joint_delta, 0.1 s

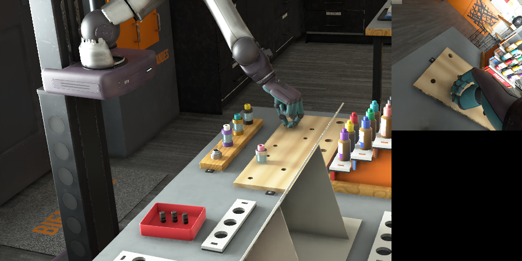R joints -47 63 -53 100 -68 -33 104, 610 101 29, -1 2 -100, 100 8 -1, 3, tips 15 38 123, 23 57 125, 6 54 124, -10 40 63, -21 39 57. Torso joints 681. Base. Camera 1266 -1505 733, -48 79 -38, 87 49 -8

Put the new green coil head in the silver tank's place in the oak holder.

R499494498501490501506497t502514494i499491496m500494496r500500497l501501497 B500500500
